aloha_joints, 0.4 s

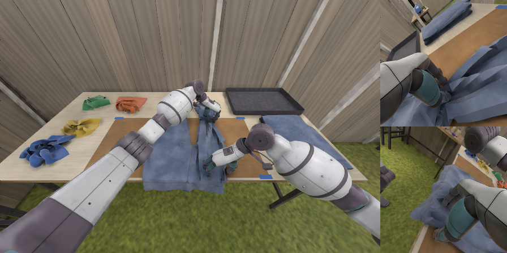R joints 50 51 -36 126 79 -75 -39, 493 -139 823, 0 0 -100, 0 100 0, 72, tips 21 12 153, 30 104 154, 6 105 154. L joints 84 3 -46 57 69 -79 -55, 838 -138 826, 0 1 -100, 0 100 1, 5, tips 23 -40 153, 32 -65 155, 6 -65 154. Torso joints 435. Base. Head 0 45. Camera 217 0 1391, 71 0 -71, 0 -100 0
[1.473, 0.055, -0.795, 1.001, 1.197, -1.371, -0.954, 0.04, 0.023, -0.040, 0.153, 0.032, -0.065, 0.155, 0.006, -0.065, 0.154, 0.869, 0.895, -0.624, 2.198, 1.384, -1.314, -0.678, 0.60, 0.021, 0.012, 0.153, 0.030, 0.104, 0.154, 0.006, 0.105, 0.154, 0.435, 0.000, 0.000, 0.000, -0.001, 0.785]

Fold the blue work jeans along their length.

[1.471, 0.055, -0.795, 0.995, 1.197, -1.369, -0.959, 0.00, 0.024, -0.068, 0.143, 0.029, -0.048, 0.147, 0.006, -0.056, 0.150, 0.870, 0.911, -0.594, 2.212, 1.425, -1.306, -0.672, 0.59, 0.021, 0.012, 0.154, 0.030, 0.103, 0.155, 0.006, 0.103, 0.155, 0.435, 0.000, 0.000, 0.000, -0.001, 0.784]
